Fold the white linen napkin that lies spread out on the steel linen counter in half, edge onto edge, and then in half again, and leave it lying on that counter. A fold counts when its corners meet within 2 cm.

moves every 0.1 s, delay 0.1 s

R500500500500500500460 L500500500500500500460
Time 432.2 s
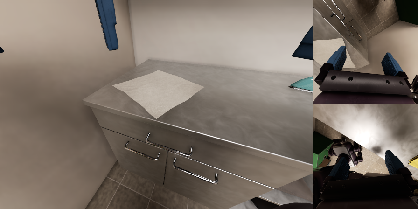C538 R579512302500600501591499542094e649507274 L477506278499600500409499458094e401500274

R499502503500502500460 L501502502500498500460
R498505508500504500460 L503505505500494500460e498495497
R496509514500507500460 L505510509500489500500e496490494
R495512520500510500460 L507513511500485500500e496486492
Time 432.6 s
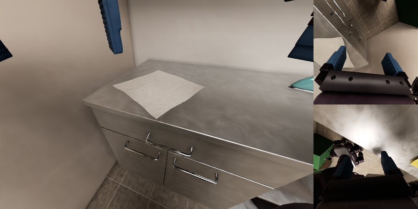C538 R578514305500600501592500538067e649507274 L478508280499600500412499453091e400500273

R494514523500511500467 L508515513500482500460e498486493
R494514523500511500500 L508515514501482500460e498485493
R494514523500512500500 L508516514501482499472e501485494
R493514523501512500500 L508515514500482499500e503489497
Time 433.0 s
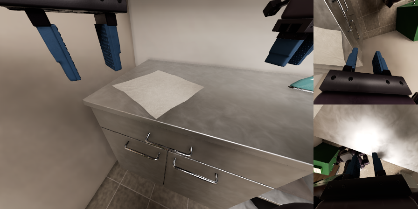C538 R575520314500600500597500522028e647505277 L481515285499600500427499432034e400493271

R493514523501512500500 L508515514500482500500
R494514523500512500500 L508515513500482500500
R494514524500512500500 L508516514500482499500
R493514524501512500500 L508516514501482499500
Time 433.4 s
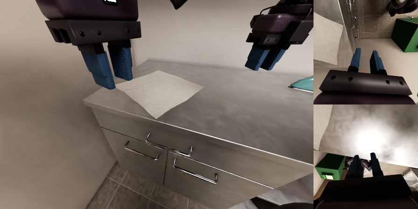C538 R572526324500600500600500504027e644504282 L484521291499600499448499414027e402491271

R494514523501511500500 L508516513501482500500
R494514522500511500500 L508515513500482500500
R494514523500512500500 L508516514500482500500
R493514523500512500500 L508516514500482500500e508502506
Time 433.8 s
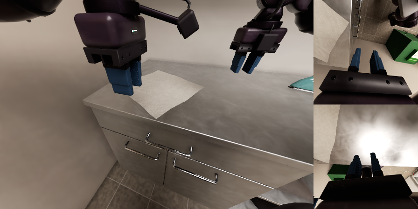C538 R569532335500600500599500487027e641504288 L488528297499600500474500403027e405493274

R494514523501512500500 L508516514500482500500e508500505
R494513523501511500500 L509515513500482499500
R494513523501511500500 L508516513500482500500
R493514523500512500500 L508516514501482500500
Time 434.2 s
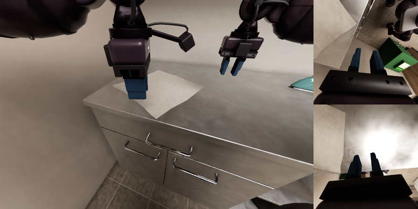C538 R567537345500600500595500470027e637503294 L492535303500600499501499400027e409494277

R494513520500510500500 L507514512501485500500
R496509515500508500500 L505510509500488499500
R498505509 L503505505500493500500
R499502504501502500500 L501502502
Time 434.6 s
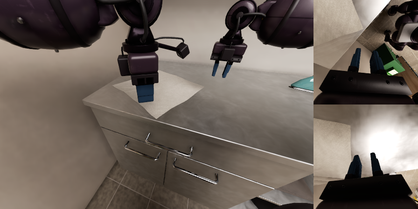C538 R564542352500600500590500456027e632504299 L494540308500600500522500402027e412496279

hold
hold
L500500500
hold
hold
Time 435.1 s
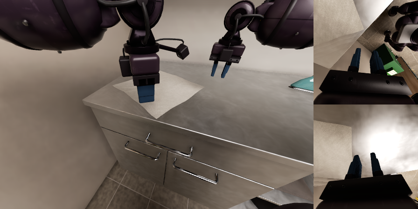C538 R564542353500600500590500456027e632504300 L494541308499600500523500403027e413496279

hold
hold
hold
hold
R500499500e500503501
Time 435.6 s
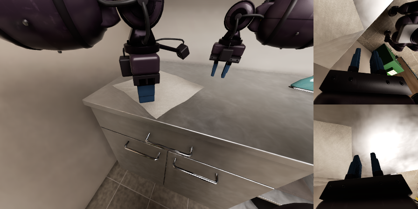C538 R564542353500600500590500456027e632504300 L494541308499600500523500403027e413496279

Re500504501 Le499500498
hold
hold
hold
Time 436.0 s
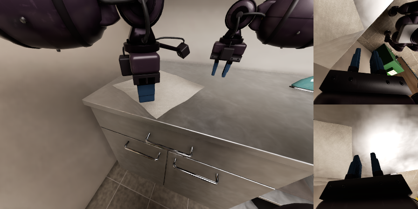C538 R564542353500600501590500456027e632504300 L494540308499600500523500403027e413495279

hold
Re501501500
Re501500500
Re501500500
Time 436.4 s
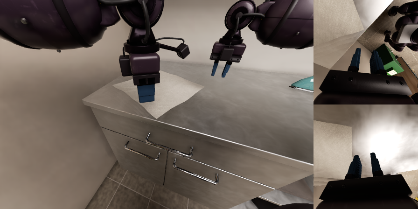C538 R564542353500600500590500456027e632504300 L494540308499600500523500403027e413496279

Re501500500
Re501501501
Re501501501
R501500500e501501501
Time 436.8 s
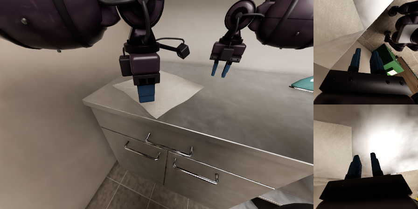C538 R564542353500600500590500456027e632505300 L494540308499600500523500403027e413495279

Re501501501
Re501501501
Re501501501
Re501501501
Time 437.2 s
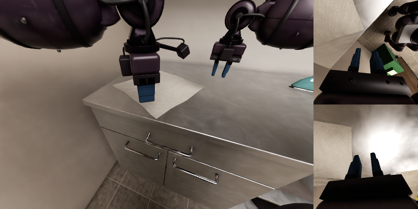C538 R564542353500600500590500456027e632505300 L494540308499600500523500403027e413495279

Re501502502
Re501503502
Re501503502
Re501504502
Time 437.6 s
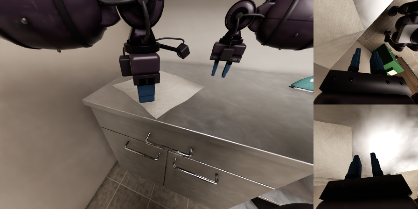C538 R564542353500600500590500456027e633506300 L494540308499600500523500403027e413496279

Re501505503
R500500500e501509504
Re502515506
Re499550517 Le500500499
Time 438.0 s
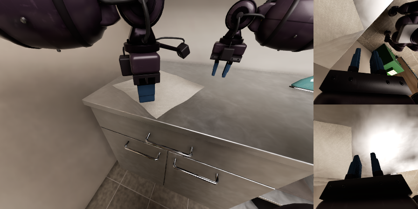C538 R564542352500600500590500456027e633508301 L494540308499600500523500403027e413495279

Re497549517
hold
hold
hold
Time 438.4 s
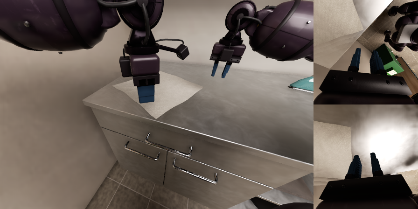C538 R564543353500600500590500456027e632522305 L494541308499600500523500403027e413496279

hold
hold
R498504505499502500500 L501505504500496499500
R496507511500505500500e497483500 L503508507500491499500
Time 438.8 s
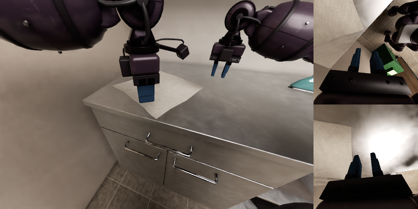C538 R564543353500600500590500456027e632523306 L494541308500600500523500403027e413496280

R496509516500509500500e496478502 L506511509500487500500
R496511520500511500500 L508513511500484500500e510502505
R495513524500511500500e489512515 L508516514500483500500
R493514524501511500500 L508515514500483500500
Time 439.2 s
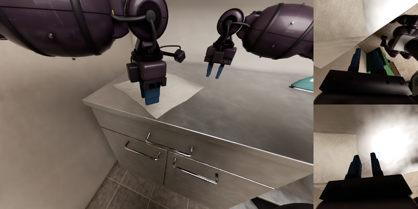C538 R562547361500600499583499444027e630518308 L497546313500600500543500410027e416498281

R493514522501512500500 L508515513500482500500
R494514522500511500500e488517514 L507515513500483500500
R495511518500509500500e490507510 L506513511500486500500
R496507512501506500500e494503506 L504508507500490500500
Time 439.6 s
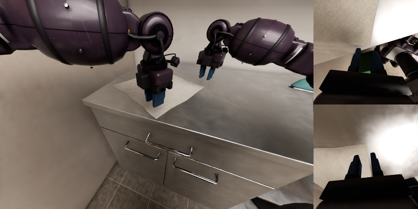C538 R559553370500600499572499431027e624526315 L500553318500600500564500423027e420500284

R498502506501503500500e497501503 L502503503
L501502501500499500500
R500501501
hold
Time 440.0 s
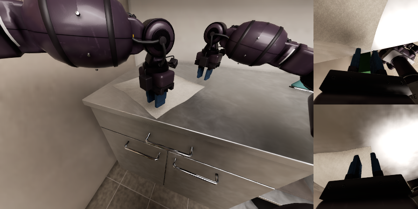C538 R558554372500600500569500428027e622527317 L501554319500600500569500428027e422501285

hold
hold
R499506500 L500507500
R499511499500501500500 L500512500
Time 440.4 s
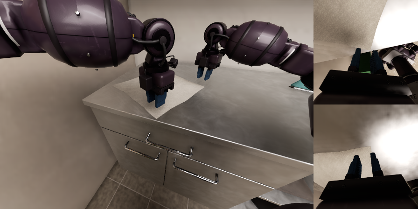C538 R558554372500600500570500428027e622527317 L501554320500600500569500428027e422501285

R498518499 L499518500500501499500
R498522500500501500500 L499522500
R498521500 L499521500
R499517499 L500517500
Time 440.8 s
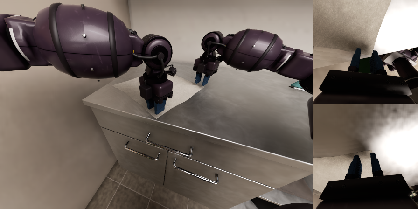C538 R558562372500600500568500427027e623529316 L501562319501600500568499427027e422505286

R500512499 L500511500
R500508500 L500508499
R500507500
hold
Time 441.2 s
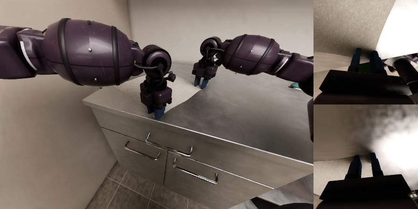C538 R557566372500600501568501427027e623531317 L501567320501600500568500427027e421508287

hold
R500506500499500500490 L500504501500500500490
R500506500499500500490 L500505501500500500490
R500506500500500499490 L500506501500501500490
hold
R500507501499500500490 L500507501500500500490
R501508501499500500492 L500508501499500500491e501500500
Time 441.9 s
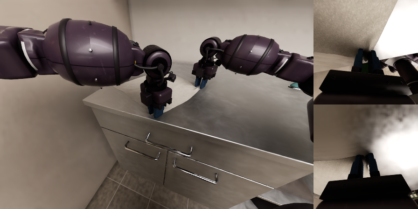C538 R557566372500600501568501427017e623531317 L501567320500600500568500427018e422508287

R501508501500500500492 L500508501499500500494
R501509501500500499495
R500508501499500499500
hold
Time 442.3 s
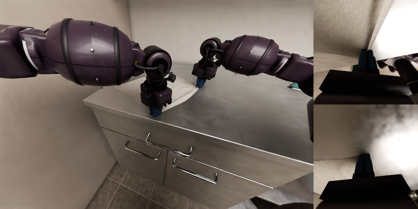C538 R557566373500600501568501427002e623531317 L501567320500600500568500427004e422508287

R500507501 L499507501
R500506501 L499506501
R499502499 L498502500
R497497497500501500500 L497497500
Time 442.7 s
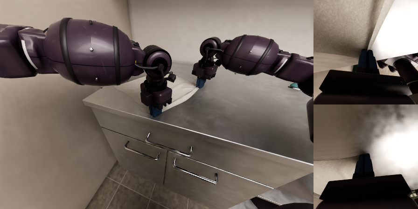C538 R557566372500600500568500427002e623531317 L501567320500600500568500427003e422508287

R493486493500502500500 L493486498500502500495
R490475488500503500500 L489475496501503500500
R489468486500504500500 L484468495501504500500
R488467488500504500500e495488504 L482467497500504500500
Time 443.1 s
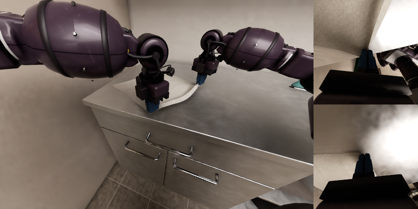C538 R554558368500600500566500425002e623529317 L497559318500600501566501425002e419504285

R488467493500504500500e491486507 L481467502499504500500
R490466497500505500500e491487507 L482465507499505500500
R491467503499504500500e488486509 L484466512500504500500
R490472510499503500500e484487512 L484472516500503500500
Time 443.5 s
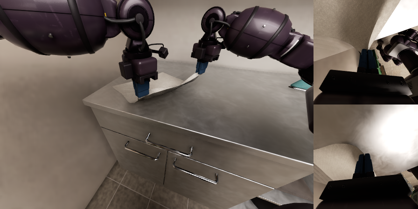C538 R550543365500600501561501420002e620523319 L489544320500600500560500420002e413497280

R486481519e480492515 L481481523499502500500
R484489524500502500500e476493517 L480489525
R487495522e480493513 L484495521500501500500
R491497515e487493508 L489498514
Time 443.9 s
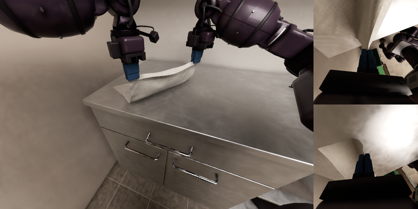C538 R544535373500600500558500419002e611519325 L482536329500600499559499419002e411495278

R496500507e495497503 L495500507
Re498499501
R500502501 L500501501
hold
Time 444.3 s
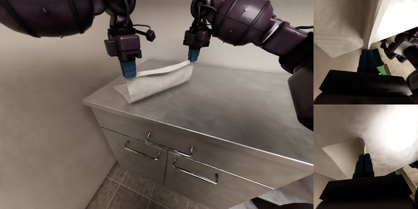C538 R542534376500600500558500419002e608517327 L480536332500600500558500419002e411495278

R500501500
hold
R500502501 L500502501
R500502501 L500502500
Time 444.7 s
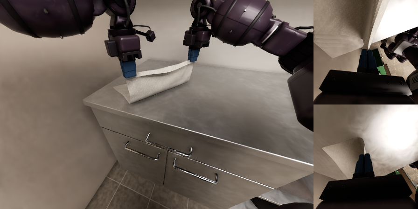C538 R542535376500600500558500419002e608517327 L479536332500600500558500419002e411495278

hold
hold
hold
hold
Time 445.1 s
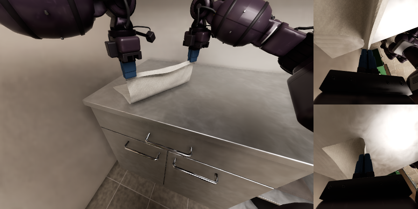C538 R542535377500600500558500419002e608518327 L479536332500600500558500419002e411495279

hold
hold
R496500504 L496500504
R492498509e490497506 L492498509
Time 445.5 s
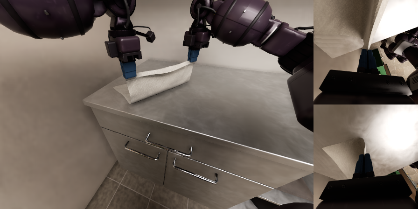C538 R542535377500600500558500418002e608518327 L479536332500600500558500419002e411495279

R485497516500499500500e482492510 L486497515500499500500
R481498522e475491513 L481498521
R478503526e471496514 L478504525
R478510528 L478511527
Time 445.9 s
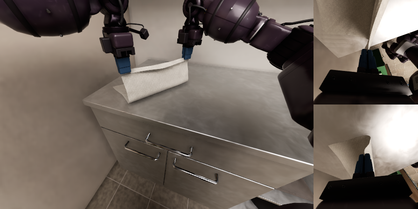C538 R535534384500600500559500419002e600515331 L473535339500600500559499419002e411496279

R480518528 L480518527
R481523526 L481522526
R483524523 L483524524
R486524521501500499500 L485523521
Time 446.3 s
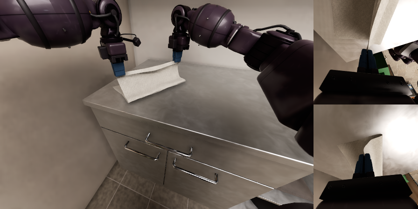C538 R526542396499600499559500419002e587518336 L464543351500600499559499419002e412502281

R488525519 L487524518
R488524517 L488523517
R491518513 L491518512
R495510507 L494511507
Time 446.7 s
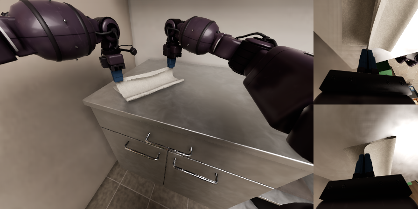C538 R520552404500600500559500419002e578522339 L458553358500600499559499419002e414508283

R498504503 L497504503
hold
hold
hold
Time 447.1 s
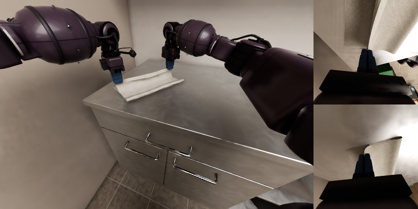C538 R519554405500600500559500419002e575523340 L457555360500600500559500419002e415510284

L500500500
hold
R500499500 L500499500
R501498499 L500498499
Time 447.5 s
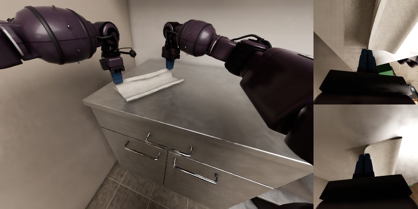C538 R519554405500600500559500419002e575523340 L457555360500600500559500419002e415510284

hold
hold
L500500500
hold
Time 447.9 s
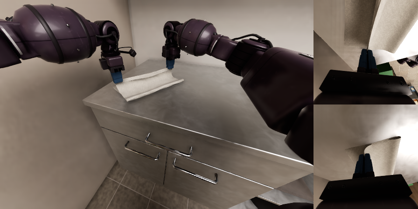C538 R520553405500600500559500419002e575523340 L457554360500600500559500419002e415510284

R500500500
hold
R498502502 L498503502
R496507505 L496508506
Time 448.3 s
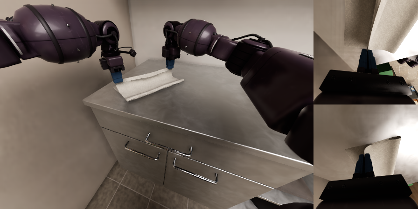C538 R520553405500600500559500419002e575523340 L457554360500600500559500419002e415510284

R493513509 L493514510
R492517512 L492516512
R491516512 L492516512
R492514511 L492515511
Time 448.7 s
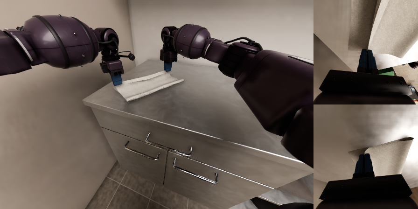C538 R516559409500600500559500419002e570525341 L454560364500600499559499419002e417513285

R494511508 L493511509
R495508506500500500526 L495508506500500501526
R498504503 L498505503
hold
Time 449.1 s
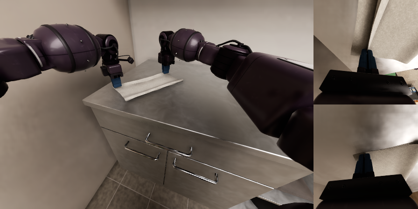C538 R514563412500600499559500419002e564527342 L452564367500600499559500419002e419516287

L500500500
hold
hold
L500500500
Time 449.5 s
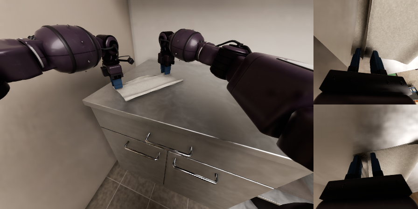C538 R514563412500600500559500419028e564527342 L452565367500600500559500419028e420517287

R500500500
hold
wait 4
R497500504501500500500 L497501503501500500500
R494501508503500500500 L494501508
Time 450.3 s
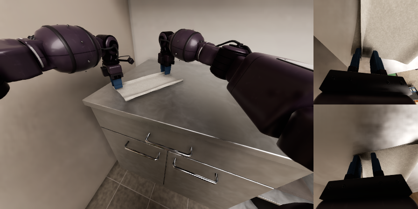C538 R514563412500600500559500419028e564527342 L452565367500600500559500419028e420516287

R490500513506500501500 L490501514503500500500
R488499518510500503500 L488499518505500500500
R488489517510499503500 L488490516506500500500
R491479511509499502500 L491480512505499500500
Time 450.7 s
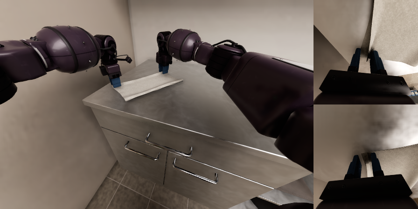C538 R510563417498600508558508419028e559527342 L448565373500600504559503419028e422517288

R491476499506495501500 L496477506503495500500
R490481486502491500500 L500481501501491499500
R488490477500486498500 L501489499500486498500
R485496472499483497500 L501495499499483498500
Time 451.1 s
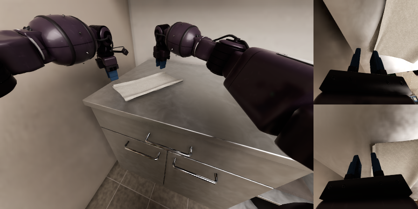C538 R505555418495598517564516425028e560523342 L446556376500600509564507424028e424514288

R485497469499482497500 L503496498498482498500
R484497468499482497500 L503496498498482498500
R485498468499482497500 L502496497498482499500
R484499468498481497500 L502497497498481499500
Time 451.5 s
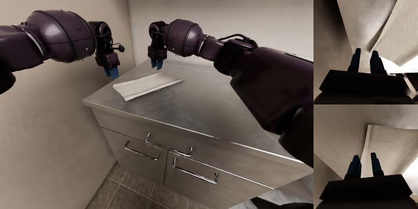C538 R499553404495599515582513444028e566523341 L447554375501600507582503443028e425513288

R484498469498481497500 L502497498498481499500
R484497469498482498500 L502497498498482498500
R484498468499482498500 L502497498498482499500
R485499468499482498500 L502498497498482499500
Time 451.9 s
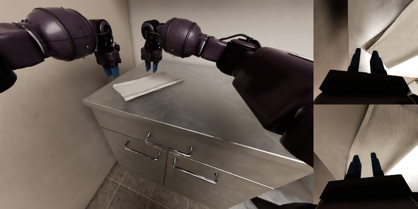C538 R493552391496599512595508469028e568523341 L447553374501600504595500468028e426512288

R484500469498482497500 L503500497499482499500
R484501469498482497500 L502501498498481499500
R483502468499481498500 L502502498498481499500
R485503469499481499500 L502502498498482499500
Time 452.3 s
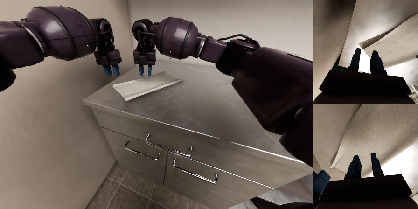C538 R486552377497599510600504496028e567523341 L449552373502600502600498496028e426512289

R484502468498482498500 L501502497498482500500
R484502468498482498500 L502502498498482500500
R484503468499482498500 L503502498498482500500
R485503469499482499500 L502502497498482500500
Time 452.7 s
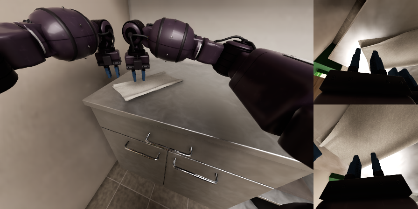C538 R479553363497600508597502524028e564524342 L449553372502600499597498524028e427512289

R484502469498481499500 L502502497498482499500
R484502469498482499500 L502502498498482499500
R487502474499485499500e489498501 L502501499498485500500
R490502480499489499500 L502501499498489501500e504496500
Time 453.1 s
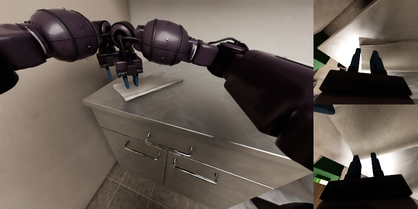C538 R473554349497600505587500549028e560525342 L450554371503600497587499549028e427512289

R495501489499493500500 L501500499499493500500
hold
R500500500500500500500
hold
